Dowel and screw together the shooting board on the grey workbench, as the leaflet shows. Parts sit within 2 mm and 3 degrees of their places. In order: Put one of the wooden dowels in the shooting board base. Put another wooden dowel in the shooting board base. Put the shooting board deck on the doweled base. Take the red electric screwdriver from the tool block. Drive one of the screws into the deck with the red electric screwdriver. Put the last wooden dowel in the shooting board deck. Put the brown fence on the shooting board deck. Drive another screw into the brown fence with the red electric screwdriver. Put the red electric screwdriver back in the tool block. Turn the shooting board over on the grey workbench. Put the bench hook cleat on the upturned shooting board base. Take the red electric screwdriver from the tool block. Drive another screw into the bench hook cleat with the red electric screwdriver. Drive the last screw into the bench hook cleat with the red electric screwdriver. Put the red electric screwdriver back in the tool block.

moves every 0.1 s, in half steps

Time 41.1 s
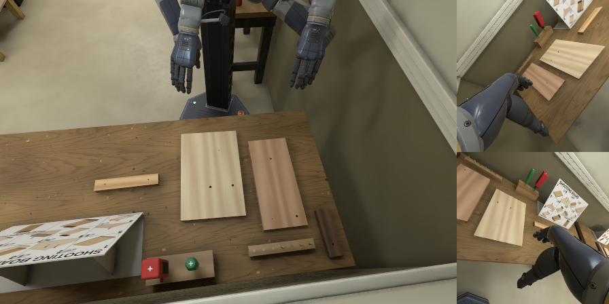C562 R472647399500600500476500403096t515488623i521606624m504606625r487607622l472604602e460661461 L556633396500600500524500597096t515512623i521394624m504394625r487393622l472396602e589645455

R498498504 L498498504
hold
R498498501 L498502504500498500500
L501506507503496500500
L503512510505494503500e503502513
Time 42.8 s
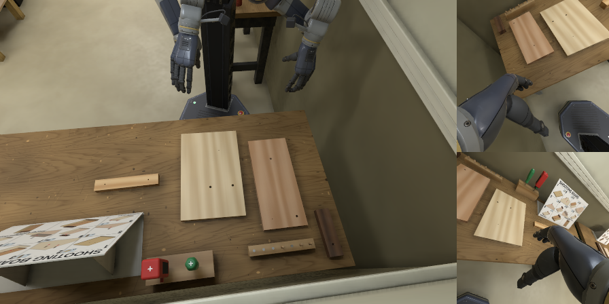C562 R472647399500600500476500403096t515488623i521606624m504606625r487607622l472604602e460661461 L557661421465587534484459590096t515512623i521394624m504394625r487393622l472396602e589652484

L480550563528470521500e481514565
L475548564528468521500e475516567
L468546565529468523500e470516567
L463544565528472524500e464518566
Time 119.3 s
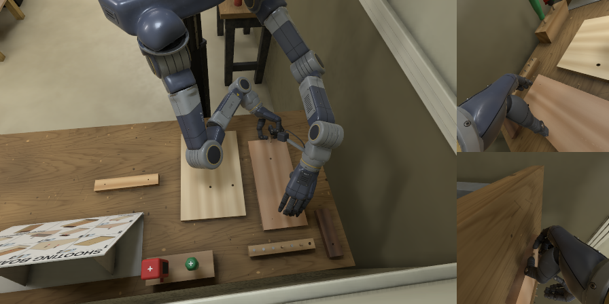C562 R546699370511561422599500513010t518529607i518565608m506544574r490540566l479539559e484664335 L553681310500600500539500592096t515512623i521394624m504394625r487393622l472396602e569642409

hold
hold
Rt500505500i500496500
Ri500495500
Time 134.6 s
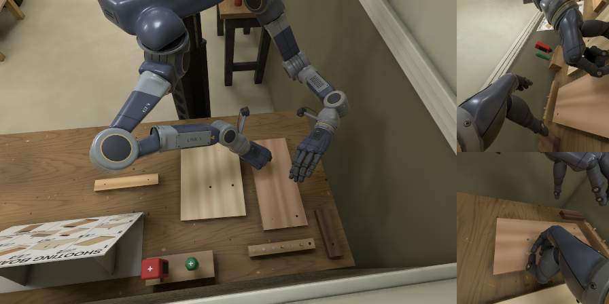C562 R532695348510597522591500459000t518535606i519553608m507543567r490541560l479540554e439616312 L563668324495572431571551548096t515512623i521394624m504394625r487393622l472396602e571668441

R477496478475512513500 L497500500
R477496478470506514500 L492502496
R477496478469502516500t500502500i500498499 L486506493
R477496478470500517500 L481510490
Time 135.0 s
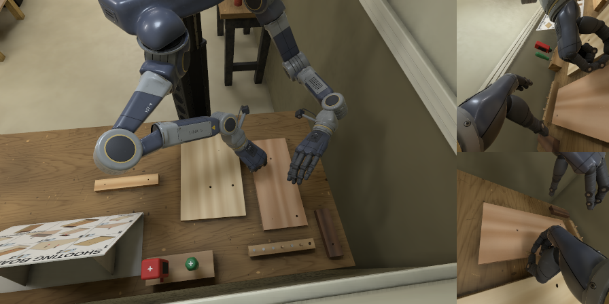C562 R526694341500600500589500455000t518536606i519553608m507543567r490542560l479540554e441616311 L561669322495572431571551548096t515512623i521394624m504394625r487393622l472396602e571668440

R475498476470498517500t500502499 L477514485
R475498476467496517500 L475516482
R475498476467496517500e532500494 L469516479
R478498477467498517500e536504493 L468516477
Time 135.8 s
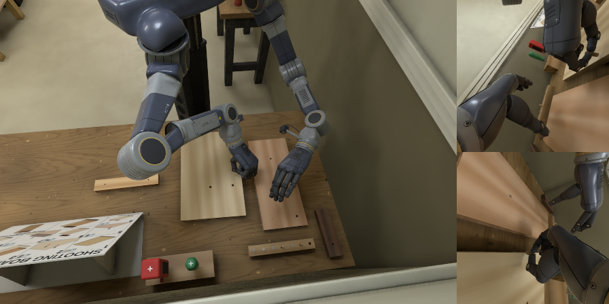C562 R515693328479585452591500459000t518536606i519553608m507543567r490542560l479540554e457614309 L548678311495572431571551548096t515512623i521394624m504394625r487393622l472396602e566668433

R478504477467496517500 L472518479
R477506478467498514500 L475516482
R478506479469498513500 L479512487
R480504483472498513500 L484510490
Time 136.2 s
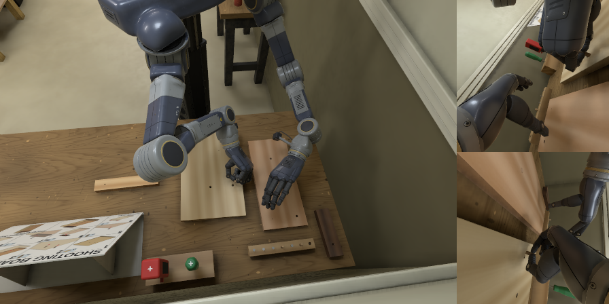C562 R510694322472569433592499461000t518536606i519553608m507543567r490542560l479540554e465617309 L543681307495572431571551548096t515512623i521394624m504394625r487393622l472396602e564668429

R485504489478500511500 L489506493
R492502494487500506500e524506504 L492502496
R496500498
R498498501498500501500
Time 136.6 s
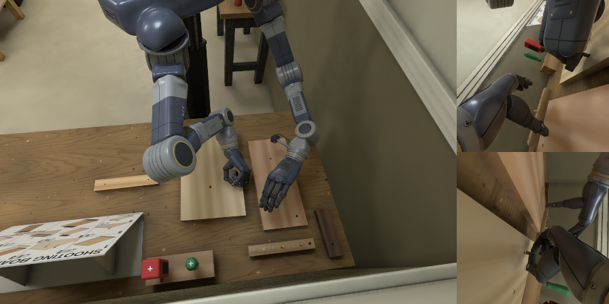C562 R509694320470562427592499461000t518536606i519553608m507543567r490542560l479540554e470619309 L542682305495572431571551548096t515512623i521394624m504394625r487393622l472396602e562668428

R500500503498500501500
hold
R500498503
hold
R498500504
R498502504
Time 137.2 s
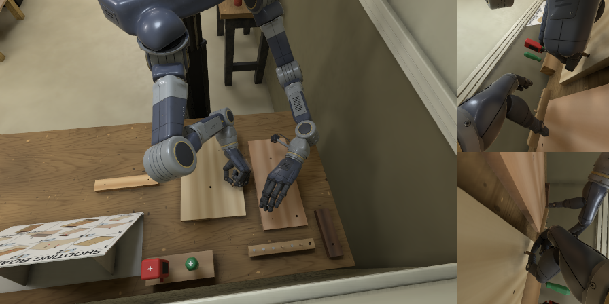C562 R509694320469561427592500461000t518536606i519553608m507543567r490542560l479540554e470620309 L542682305495572431571551548096t515512623i521394624m504394625r487393622l472396602e562668428

R500502503
R501504502
R500504503
R500502503
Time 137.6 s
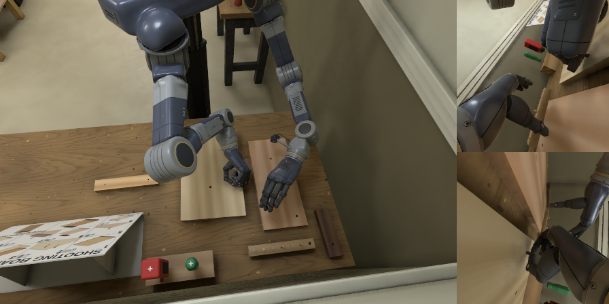C562 R509696320469561427592500461000t518536606i519553608m507543567r490542560l479540554e470620310 L542682305495572431571551548096t515512623i521394624m504394625r487393622l472396602e562668428

hold
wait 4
R500500503
R499500506
R499502506
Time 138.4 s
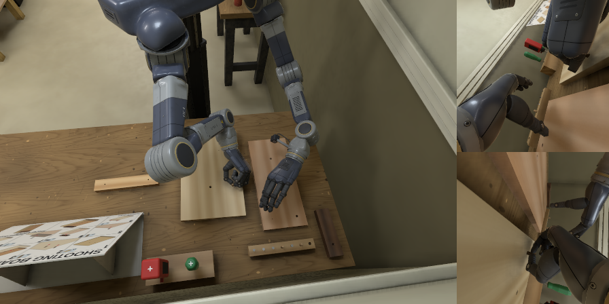C562 R509696320469561427592500461000t518536606i519553608m507543567r490542560l479540554e470621310 L542682305495572431571551548096t515512623i521394624m504394625r487393622l472396602e562668428

R501502504
R501502504
R501502504
R500502503
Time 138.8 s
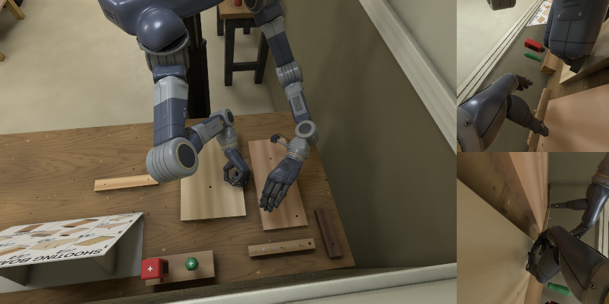C562 R509697320469561427592500461000t518535606i519553608m507543567r490542560l479540554e471622310 L542682305495572431571551548096t515512623i521394624m504394625r487393622l472396602e562668428

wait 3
Rt501503499i501497498
hold
Rt501504499i501496498m500501499l500500499
Rm500501498r500500499l500501499
Rt500503499i500497498
Rt500501499i500499499m500499500l500500501
Rt500499500i500501500m500499502r500500501
Rt500497500i500502500m500499501
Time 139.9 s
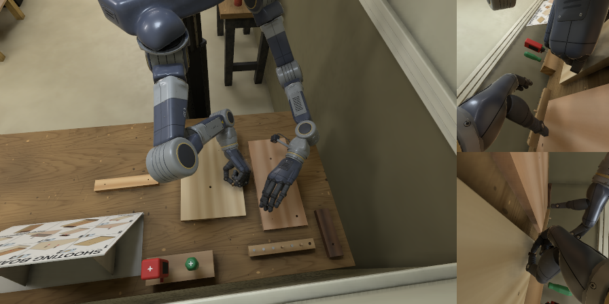C562 R509697320469561427592500461000t518535606i519554608m507543567r490542560l478540554e471622310 L542682305495572431571551548096t515512623i521394624m504394625r487393622l472396602e562668428

Rt500496501i500504500m500500501
Rt500495501i500505500
Rt500495501i499510500m500500503r500500502l500500502
Rt500498500m500500505
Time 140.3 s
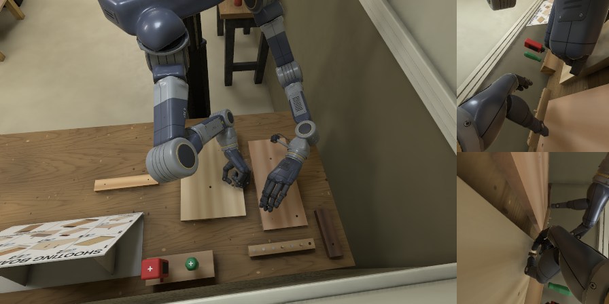C562 R509697320469561427592500461008t518529607i519561608m507543569r490542561l478540556e471622310 L542682305495572431571551548096t515512623i521394624m504394625r487393622l472396602e562668428

Rm500500505
Rm499500504r500500502l500500502
R500498503502500499500
R500496503507500496500r500500502
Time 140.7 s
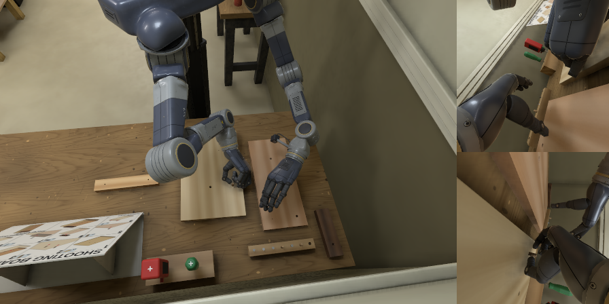C562 R509697320470562428592500461010t518529607i518565608m506543573r490542563l478540558e470622310 L542682305495572431571551548096t515512623i521394624m504394625r487393622l472396602e562668428

R498494501513500494500m500500501r500499503l501499502
R497492500521500491500e441472494
R497490500528500487500e412472497
R499488498533500486500e406462502
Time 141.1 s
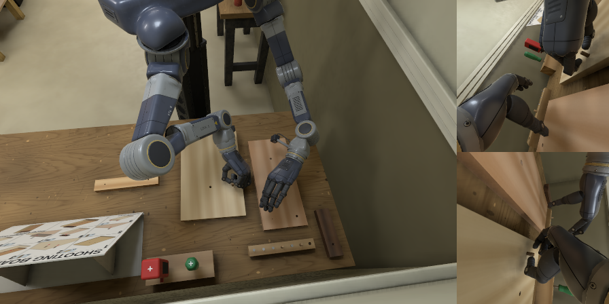C562 R509696320475576441592500461010t518529607i518565608m506543574r490541566l479539559e458616309 L542683306495572431571551548096t515512623i521394624m504394625r487393622l472396602e562667428

R499488498533498486500e415450508 Le499498498
R499488498534500485500e423444514
R497492500534500485500e424446518
R499492498534500485500
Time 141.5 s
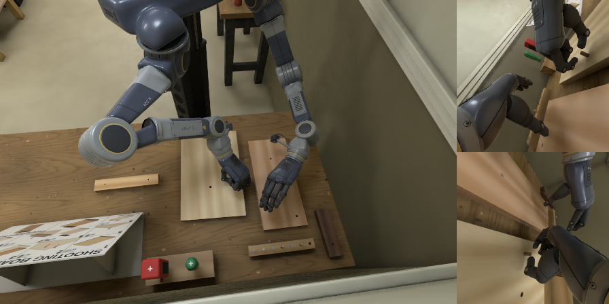C562 R509695320484591462592500461010t518529607i518565608m506543574r490541566l479539559e440605311 L542682305495572431571551548096t515512623i521394624m504394625r487393622l472396602e562667428

R499494498534500485500
R502492496528500487500
R507492496521500491500
R516498494
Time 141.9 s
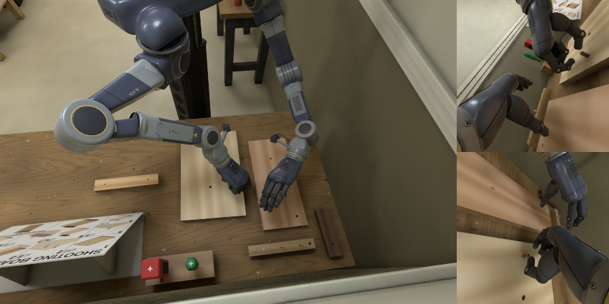C562 R510694320491597479592500461010t518529607i518565608m506543574r490541566l479539559e431597316 L542682305495572431571551548096t515512623i521394624m504394625r487393622l472396602e562667428

R522504495
R516510497
R504516499
R498520501
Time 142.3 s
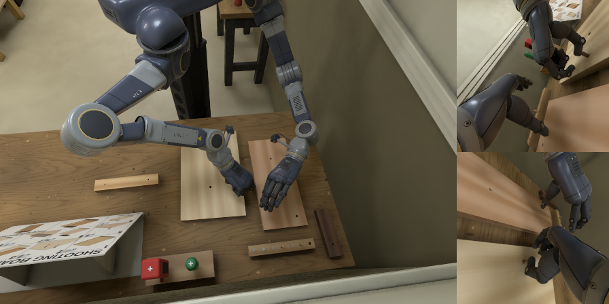C562 R513696319492598480592500461009t517530605i518565608m506543574r490541566l479539559e434599314 L542682306495572431571551548096t515512623i521394624m504394625r487393622l472396602e562667428

R498524501500500500500
R500526500t501499502e502524496
R499528498t502498503e500526497
R500524497e497526497
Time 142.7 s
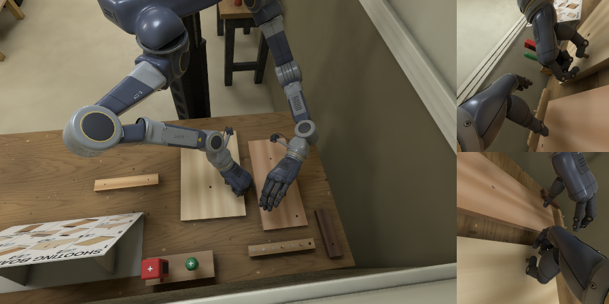C562 R512698319491598481592501461008t516531602i518565608m506543574r490541566l479539559e434601314 L541682306495572431571551548096t515512623i521394624m504394625r487393622l472396602e562668428

Rt503496506e497524497
hold
Rt504495507
hold
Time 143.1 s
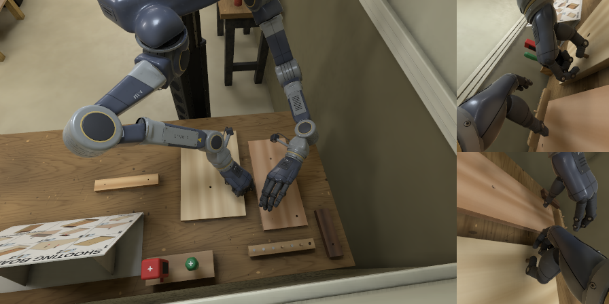C562 R513697319491598481592501461008t516531603i518565608m506543574r490541566l479539559e434601314 L541682306495572431571551548096t515512623i521394624m504394625r487393622l472396602e562667428

Rt505494508e475548505
R500522497t505494508e456576513
Re447590521
Rt506494508e451592525
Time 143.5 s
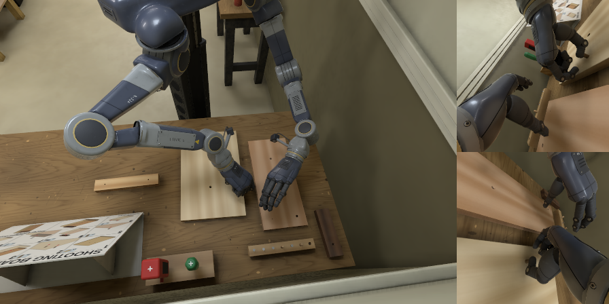C562 R513697319491598481592501462009t516530604i518565608m506543574r490541566l479539559e428609316 L541682306495572430571551548096t515512623i521394624m504394625r487393622l472396602e562667428

Re450594531
Rt507493508e455596537
Re460598543
Re464600551
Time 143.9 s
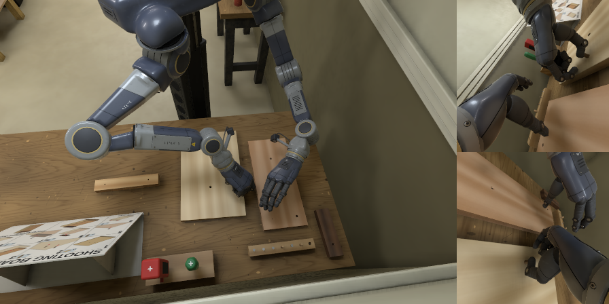C562 R513697319491598481592501462010t517529605i518565608m506543574r490541566l479539559e420624322 L542682306495572431571551548096t515512623i521394624m504394625r487393622l472396602e562667428

Re469600554
Rt507494507e476598559
Rt507495507e483596564
R497524500e488586564 L503498503
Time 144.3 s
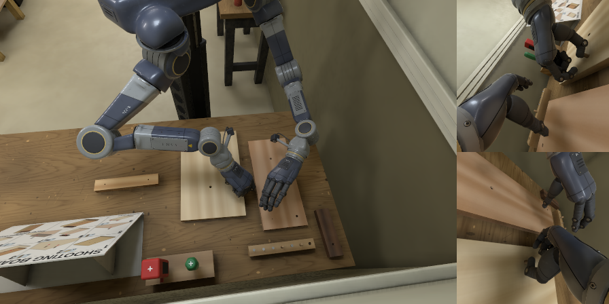C562 R513697319491598481592501462010t517529606i518565608m506543574r490541566l479539559e415641331 L542682306495572431571551548096t515512623i521394624m504394625r487393622l472396602e562667428

R496514501e493554542 L507496515
R497500503 L516492531
R498490504 L526484551e517514543
R498478504t504494503 L532478567
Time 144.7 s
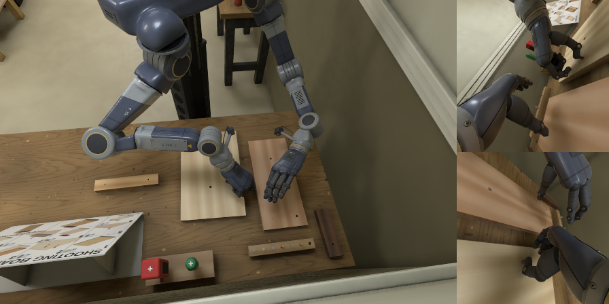C562 R513695318491598481592501461013t523526612i518565608m506543574r490541566l479539559e415646335 L546680314495572431571551548096t515512623i521394624m504394625r487393622l472396602e564670434

R498470504t501497501 L536474582
R500466500t496503496 L540474589
R510470484494500502500t495505495 L541474591
R520478465488502505500t495504495 L543476589
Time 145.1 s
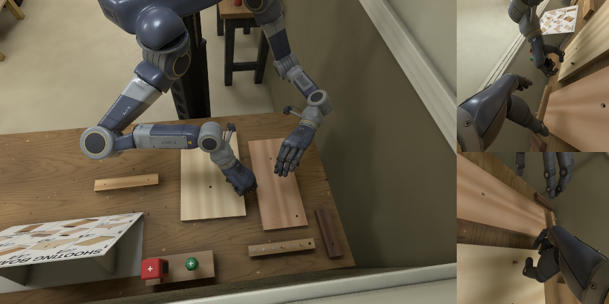C562 R514688316490597478592500461011t519528608i518565608m506543574r490541566l479539559e416644332 L554674333495571430571552548096t515512623i521394624m504394625r487393622l472396602e564675448

R532480450484504508500 L543476586
R540480438479506509500 L543474586
R552484434476506512500e578484446 L543476586e494508544
R562490433475506513500e589482447 L543478584
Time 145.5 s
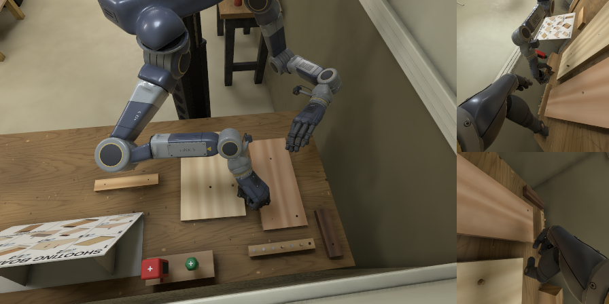C562 R524685301481591464590501457010t517529606i518565608m506543574r490541566l479539559e429642322 L564668351495571430571551548096t515512623i521394624m504394625r487393622l472396602e561678459

R574494436475504513500e601484453 L536480572
R584498438473504512500e610486461 L527484558
R590498439472506513500e616486471 L519488542
R591498438472506513500e619484484 L512492527
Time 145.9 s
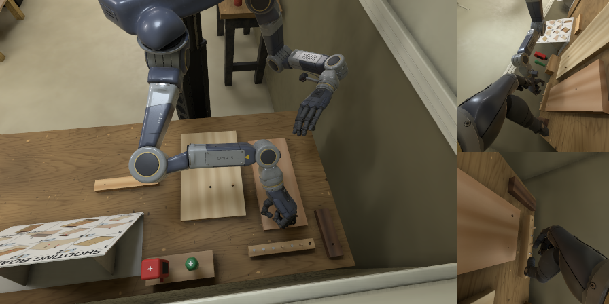C562 R543684286471580448588502453010t517529606i518565608m506543574r490541566l479539560e453638314 L569665363495572430571552548096t515512623i521394624m504394625r487393622l472396602e559680464

R590498439473506512500e617482494 L504498515
R584498441473504512500e612484503
R570506450475504510500e595490512
R555514460479502509500
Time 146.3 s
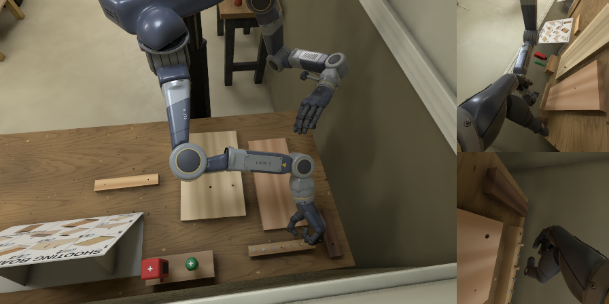C562 R560684274461567436586501449010t517529606i518565608m506543574r490541566l479539560e477635314 L570665364495572431571551548096t515512623i521394624m504394625r487393622l472396602e559680465

R531526477488500505500 L498498501
R511534491
R500524497
hold
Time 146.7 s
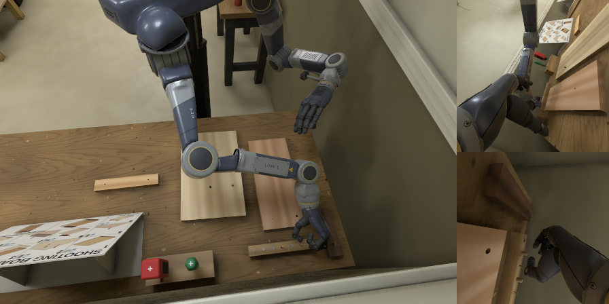C562 R563689271461564434586500449010t517529606i518565608m506543574r490541566l479539560e484637317 L570665364495572431571551548096t515512623i521394624m504394625r487393622l472396602e559679465

hold
hold
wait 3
R496498501
hold
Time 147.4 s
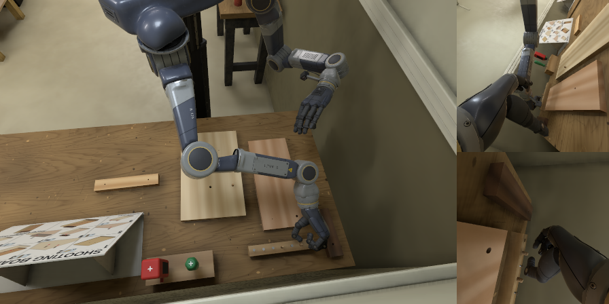C562 R563689271461564434586500449010t517529606i518565608m506543574r490541566l479539560e483637317 L570665364495572431571551548096t515512623i521394624m504394625r487393622l472396602e559679465

hold
hold
R498508504
R498518504500502500500
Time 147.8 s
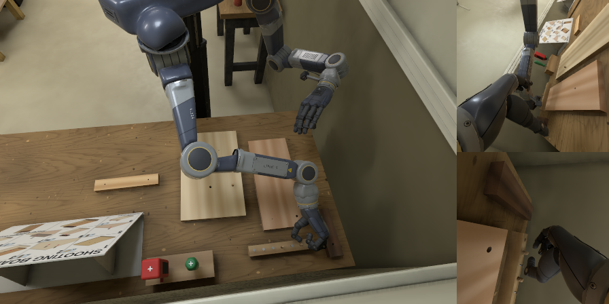C562 R562690271461564434586500449010t517529606i518565608m506543574r490541566l479539560e483637317 L570665364495572431571551548096t515512623i521394624m504394625r487393622l472396602e559679465

R498518504
R498512501
R498508501
hold
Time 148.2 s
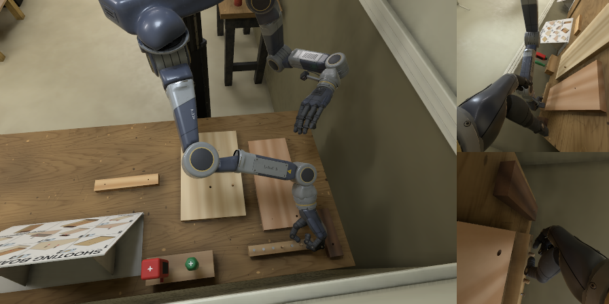C562 R562693272460564434586500448010t517529606i518565608m506543574r490541566l479539560e484639318 L570665364495572431571551548096t515512623i521394624m504394625r487393622l472396602e559679465

hold
hold
Rt500503500i500495500
R500496503
Rt500503500i500495500
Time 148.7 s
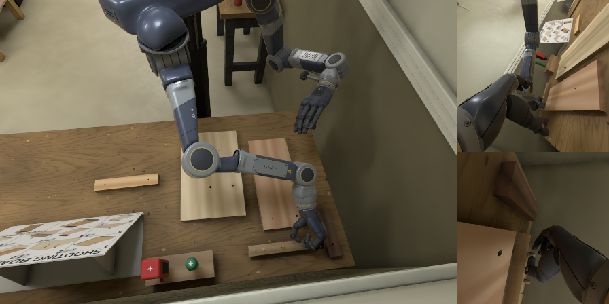C562 R563693272460564434586500448006t517531606i518561608m506543574r490541566l479539560e484639318 L570665364495572431571551548096t515512623i521394624m504394625r487393622l472396602e559680465

Rt500503500i500495500
Ri500495500
Rt500503500i501495500
Rt500503500i501495500
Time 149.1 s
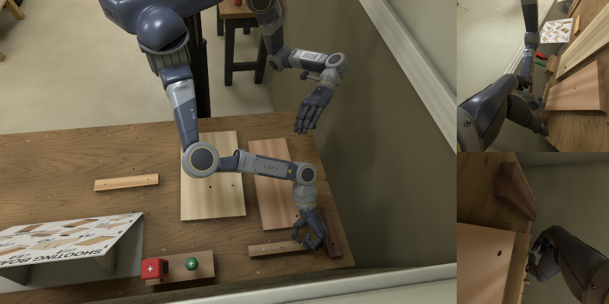C562 R563693272460564434586500448000t517534606i519556608m506543574r490541566l479539560e484639318 L570665364495572431571551548096t515512623i521394624m504394625r487393622l472396602e559680465

Rt500503500i501495500
Rt500503500i500495500
Rt500499499i500499499
Rt500501498i500497497m500500499r500500499l500500499
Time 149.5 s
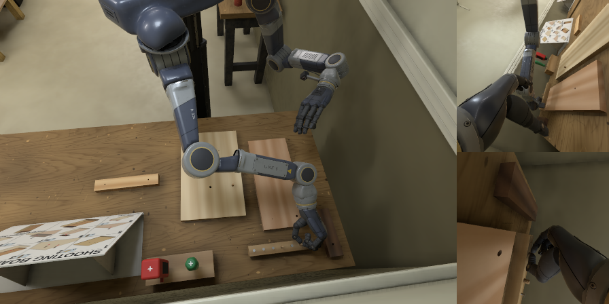C562 R563693272460564434586500448000t517535607i519553609m506543574r490541566l479539560e484639318 L570665364495572431571551548096t515512623i521394624m504394625r487393622l472396602e559679465

Rt501503497i501496496m500500497r500500497l500500497
Ri501497498
Rt501504498i501496498m500500497r500500497
Rm500500497r500500497l501500498
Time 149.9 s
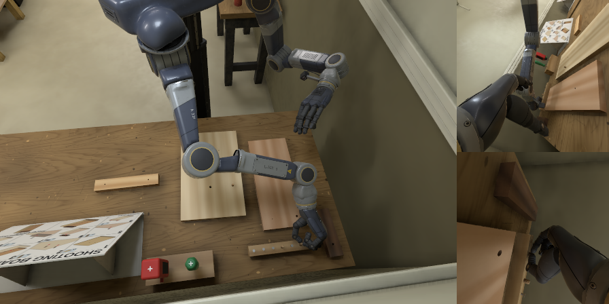C562 R563693272460564434586500448000t518535606i519553608m506543571r491541563l479539557e484639318 L570665364495572431571551548096t515512623i521394624m504394625r487393622l472396602e559680465

Rm500500497l501501498
Rm500500497r499500497l500501498
Rt500504498m500500497r499500497l500500498
R498496501
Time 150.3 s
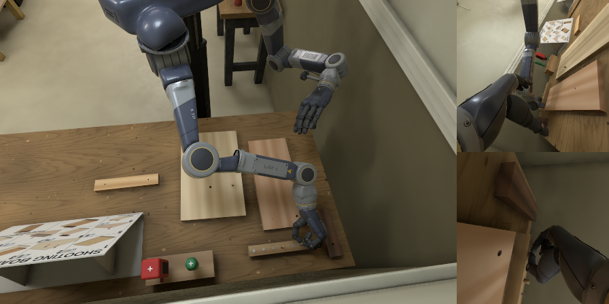C562 R563693272460564434586500448000t518535606i519553608m506543567r490541559l479540554e484639318 L570665364495572431571551548096t515512623i521394624m504394625r487393622l472396602e559680465

R498494501m500501498r500501498l500501498
R497490503
R497486503
R498482501
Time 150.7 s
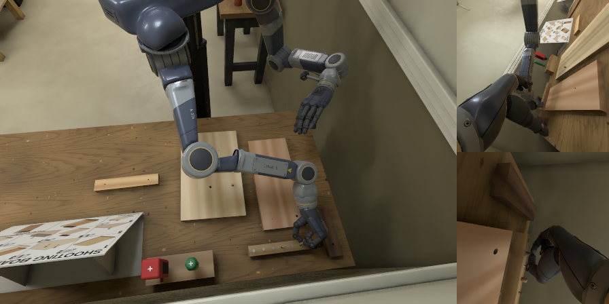C562 R562692272460564434586500448000t518535606i519553608m506544566r490541558l478541552e484638318 L570665364495572431571551548096t515512623i521394624m504394625r487393622l472396602e559680465

R498480501
R497482503
hold
hold
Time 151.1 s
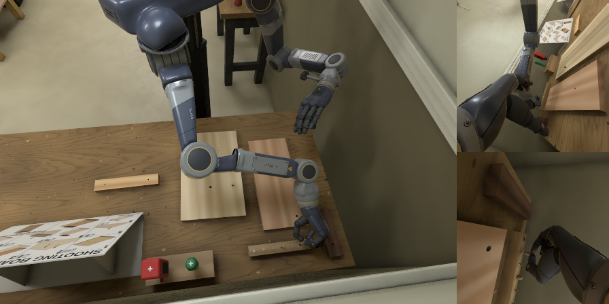C562 R562688272460564434586500448000t518535606i519553608m506544566r490541558l478541552e483637317 L570665364495572431571551548096t515512623i521394624m504394625r487393622l472396602e559680465

hold
R485492510e491494495
R468486521e474494490
R447490533497502500500e457502489
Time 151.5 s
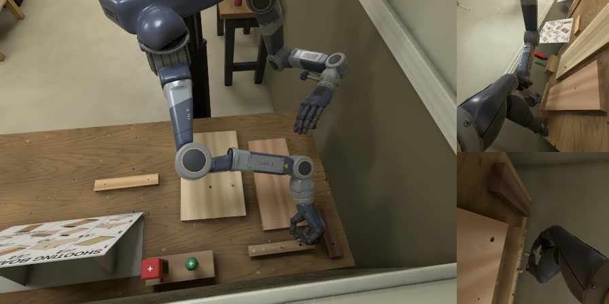C562 R558687275460564434586500448000t518535606i519553608m506544566r490541558l478541552e480636316 L570665363495572431571552548096t515512623i521394624m504394625r487393622l472396602e559679465

R430500545e445510491
R420504551500504500500e438514494
R414502556e436514498 L497498500
R409504560500504503500e434514502 L490502488500502500500
